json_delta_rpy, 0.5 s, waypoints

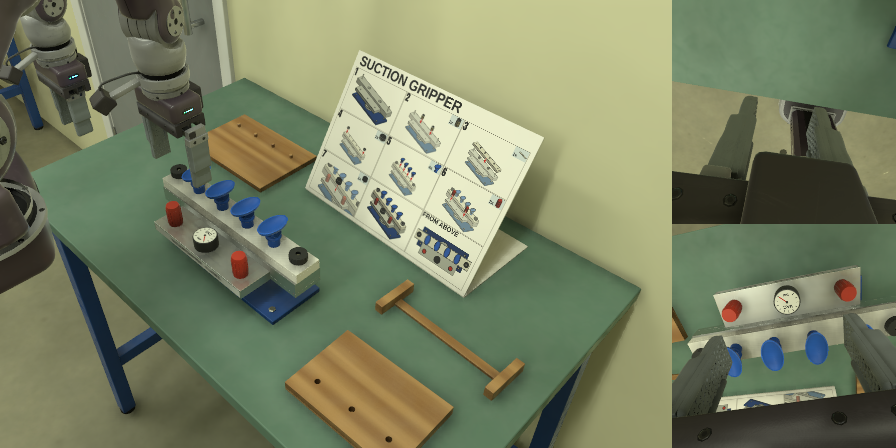R 365 -63 274, 0 -1 -100, 0 100 -1, 94. L 349 253 212, 0 0 -100, 0 -100 0, 44. Base. Camera -35 -786 838, 54 53 -65, 70 -71 0

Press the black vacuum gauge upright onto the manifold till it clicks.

{"done": true}
